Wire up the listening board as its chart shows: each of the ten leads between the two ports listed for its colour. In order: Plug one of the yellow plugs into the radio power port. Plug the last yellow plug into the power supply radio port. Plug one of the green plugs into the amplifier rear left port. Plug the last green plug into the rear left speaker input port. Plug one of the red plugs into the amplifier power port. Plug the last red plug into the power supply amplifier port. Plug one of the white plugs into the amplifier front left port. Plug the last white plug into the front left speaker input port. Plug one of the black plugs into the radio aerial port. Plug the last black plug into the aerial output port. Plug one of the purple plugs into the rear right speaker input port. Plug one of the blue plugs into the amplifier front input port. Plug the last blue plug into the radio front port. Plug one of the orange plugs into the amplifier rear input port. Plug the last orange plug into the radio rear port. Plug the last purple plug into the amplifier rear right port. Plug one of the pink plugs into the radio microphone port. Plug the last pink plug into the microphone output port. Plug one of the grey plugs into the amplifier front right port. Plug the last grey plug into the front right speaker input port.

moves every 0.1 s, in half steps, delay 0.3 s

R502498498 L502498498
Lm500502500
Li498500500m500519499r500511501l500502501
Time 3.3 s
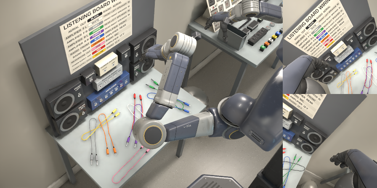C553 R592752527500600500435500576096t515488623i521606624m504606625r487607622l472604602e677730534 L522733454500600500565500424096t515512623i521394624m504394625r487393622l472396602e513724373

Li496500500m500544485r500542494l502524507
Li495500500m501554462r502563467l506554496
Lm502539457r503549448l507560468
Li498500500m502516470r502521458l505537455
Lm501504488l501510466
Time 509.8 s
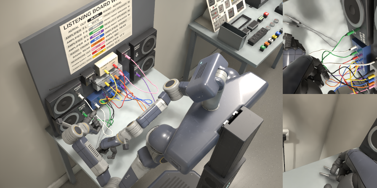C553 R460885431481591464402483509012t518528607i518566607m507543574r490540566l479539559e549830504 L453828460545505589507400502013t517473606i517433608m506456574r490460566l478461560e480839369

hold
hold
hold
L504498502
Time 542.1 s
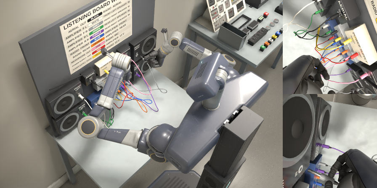C553 R510833555409534477528593524001t518534606i518556608m507545562r490543555l478542551e618816538 L489794510538543582543414526013t517473606i517433608m506456574r490460566l478461560e456785414

R498500502501488494500
R497502506503476488500
R495502509503472488500
R495500509503472488500
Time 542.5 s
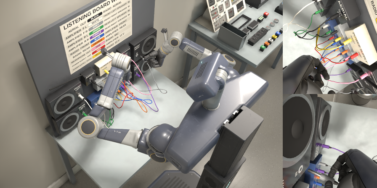C553 R510833555409534476529593524001t518534606i518556608m507545562r490543555l478542551e618816538 L489794510538543582543414526013t517473606i517433608m506456574r490460566l478461560e456785414

R495498507
R493498505502494498500
R491498507
R489498509500500500500
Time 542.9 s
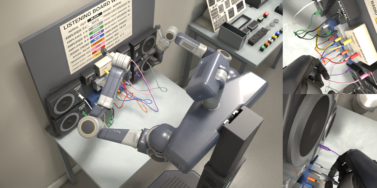C553 R509834557419543460531589532001t518534606i518556608m507545562r490543555l478542551e612811541 L489794510538543582543414526013t517473606i517433608m506456574r490460566l478461560e456785414

R486498514
R482498516
R484498514
R486496514i502491495
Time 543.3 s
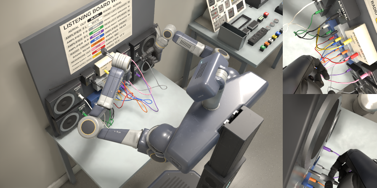C553 R507834559420543459531589532001t518534606i518556608m507545562r490543555l478542551e609809542 L489794510538543582543414526013t517473606i517433608m506456574r490460566l478461560e456785414

R485496512t502510495i502489493e484488504
R485496512t503512494i503487492e484488504
R485496512t503513493i503486491e484490504
R484494514t504515492i504484490
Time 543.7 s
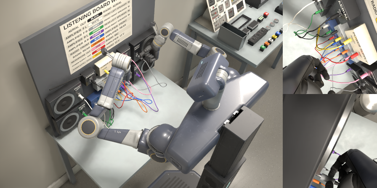C553 R504833562420543458531589532001t517535606i518556608m507545562r490543555l478542551e605808543 L489793509538543582543414526013t517473606i517433608m506456574r490460566l478461560e456785414

R484494514t505517491i504483488
R486494514
hold
R493494505
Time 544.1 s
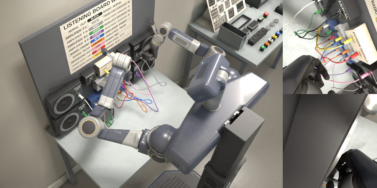C553 R502833563420544458532589532001t515535606i518556609m507545562r490543555l478542551e603806543 L489793509538543582543414526013t517473606i517433608m506456574r490460566l478461560e456785414

hold
hold
hold
hold
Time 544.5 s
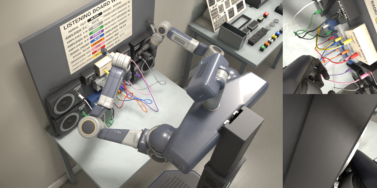C553 R501833565420543459532589532001t515535606i518557609m507545562r490543555l478542551e601806543 L489794510538543582543414526013t517473606i517433608m506456574r490460566l478461560e456785414

hold
hold
R500494498t504511494i503488492
R501494494t501503499i501497499
R501492494t500499500i500501500
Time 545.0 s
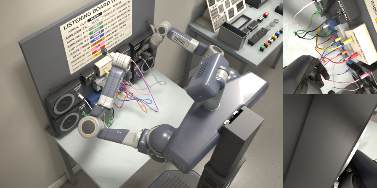C553 R501833565420543459532589532001t515535606i518557609m507545562r490543555l478542551e601806543 L489793510538543582543414526013t517473606i517433608m506456574r490460566l478461560e456785414

R501494494t500497500i500502500
Rt500495501i500503499 L502498496
Rt500496500i500502499
R501498494500502500500t500499500i500502500
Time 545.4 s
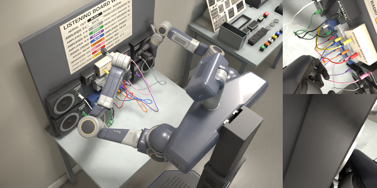C553 R501833564420543459531589532002t516535606i518559609m507545562r490543555l478542551e602806543 L489794510538544582543414526013t517473606i517433608m506456574r490460566l478461560e456785414

R505498491504512503500
R507500487507520509500i499501500
R508500485507524511500
R508500485507524509500
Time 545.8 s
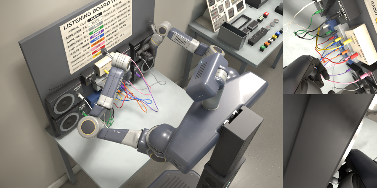C553 R501832564418543462532589532007t516531606i518562609m507545562r490543555l478542551e604807543 L489794510538543582543414526013t517473606i517433608m506456574r490460566l478461560e456785414

R505498491505516505500i500501500m500500501r500499501l500500501
R502498496
hold
Rm500499501l501499501
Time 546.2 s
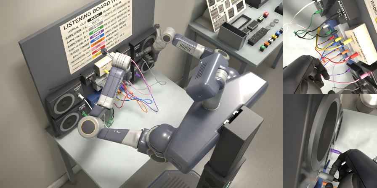C553 R502832562411539477531590532008t516531606i518563609m507545562r490543555l478542551e609811541 L489793510538543582543414526013t517473606i517433608m506456574r490460566l478461560e456785414

Rt501500500i500499499m500499505r500500502l500500501
Rm500498507r500498506l501499503
Rt501500500m500499507l501497504
R502498496m500500505r500500504l501498505
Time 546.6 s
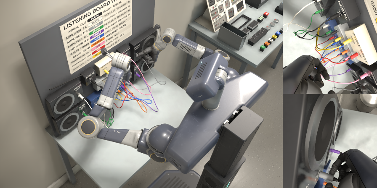C553 R502832562410538478531590532008t516531606i518563609m506545564r490542557l478542552e610812541 L489794510538543582543414526013t517473606i517433608m506456574r490460566l478461560e456785414

Rr500500502l501499503
Rr500500502
Rl500500501
hold
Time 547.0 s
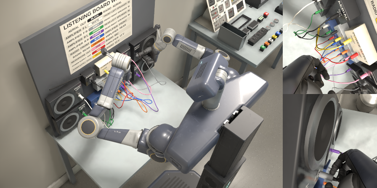C553 R502832562410538478531590532007t517531606i518563608m507543572r490541563l479539557e610812541 L489794510538543582543414526013t517473606i517433608m506456574r490460566l478461560e456785414

Rt501505500i501495500m500500502r500500502l500500502
hold
Ri500500499
hold
Rt500499499i501495498
Rt501506496i502488495m500500497r500500498l500500498
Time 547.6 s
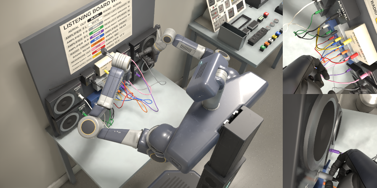C553 R502833562410539478531590531002t518535606i518561609m507544574r490541566l478539560e610812541 L489794510538543582543414526013t517473606i517433608m506456574r490460566l478461560e456785414

Rt501512492i503483491r500500497l501500497
Rt502514492i504482490m500500497r500500497
Ri503483490m500500497r500500497l501501497
Rt501514492m500500497r500500497
Rm500500497r500500497l500500498
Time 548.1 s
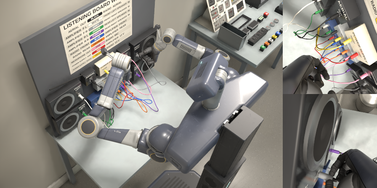C553 R502833562410539478531590531000t518537605i519559607m507544572r490541564l479539558e610812541 L489794510538544582543414526013t517473606i517433608m506456574r490460566l478461560e456785414

Rm500500497r500500497l500500498
hold
R498496498m500500497r500501497l500501498
R494496501
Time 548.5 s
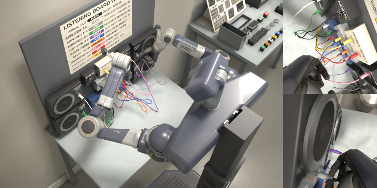C553 R502833562410538478531590531000t518537605i518559608m507544568r490541561l479540555e610812541 L489794510538544582543414526013t517473606i517433608m506456574r490460566l478461560e456785414

R491494505
R487490510t502514492m500501498r500501499l500501499e487486506
R485490512e487484506
R487490510
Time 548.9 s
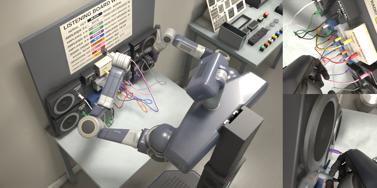C553 R502833562410538478531590531000t517537605i518559608m507544565r490541557l478541552e610812541 L489793510538544582543414526013t517473606i517433608m506456574r490460566l478461560e456785414

Ri504482489r500501499
hold
hold
R489492507
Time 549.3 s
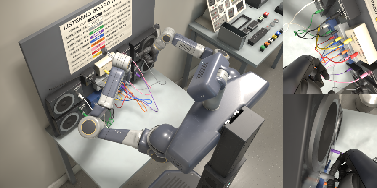C553 R501832563411539478531590531000t516538605i518560608m507545563r490542557l478542552e609810542 L489793510538543582543414526013t517473606i517433608m506456574r490460566l478461560e456785414

R487492510
R489488509
R489486509
R489484511
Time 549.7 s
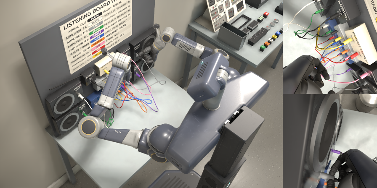C553 R501832563411539478531590531000t516538605i518560608m507545563r490543556l478542551e608810542 L489793510538543582543414526013t517473606i517433608m506456574r490460566l478461560e456785414

R491484513
R491484511502500502500
hold
R489488505
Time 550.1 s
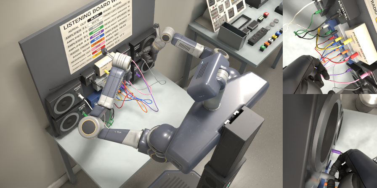C553 R501832563411539478532590531000t515539605i518561609m507545563r490543556l478542551e608810542 L489794510538544582543414526013t517473606i517433608m506456574r490460566l478461560e456785414

R486492502
R486492500
hold
R488490503500500502500
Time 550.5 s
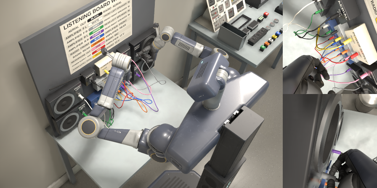C553 R501832564411539478532590530000t515539605i518561609m507545563r490543556l478542551e607809542 L489793510538544582543414526013t517473606i517433608m506456574r490460566l478461560e456785414

R491490505
hold
hold
hold
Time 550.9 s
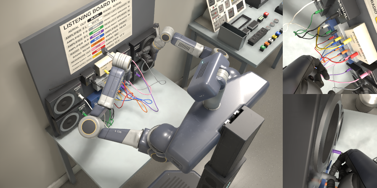C553 R501832564411539478532590530000t515539605i518561609m507545563r490543556l478542551e607809542 L489793510538544582543414526013t517473606i517433608m506456574r490460566l478461560e456785414

R492490501
R496492497
R499494494
R503494492
hold
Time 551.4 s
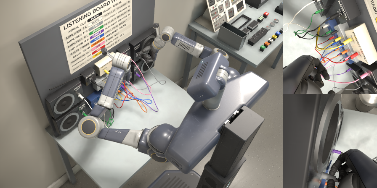C553 R501832564411539478532590530000t515539605i518561609m507545563r490543556l478542551e607810542 L489794510538544582543414526013t517473606i517433608m506456574r490460566l478461560e456785414

R501494492
hold
hold
Rt501507496i502490495 L488498467504498498500
Rt499500500i500499500 L475498439507498493500
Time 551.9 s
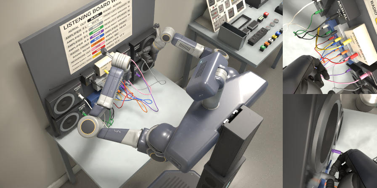C553 R501832563410538478531590530000t517538605i518560609m507545563r490543556l478542551e609810542 L489794510538544582543414526013t517473606i517433608m506456574r490460566l478461560e456785414

Rt500498500i500501500 L464498420511496489500
R501494492t500497500i500503500 L459502414511496489500
R513492492t500495501i500503499 L456506415511496489500e503554409
R530488494t500493502i499504499m500499503r500499502l500499501 L452508417511496489500e511556408
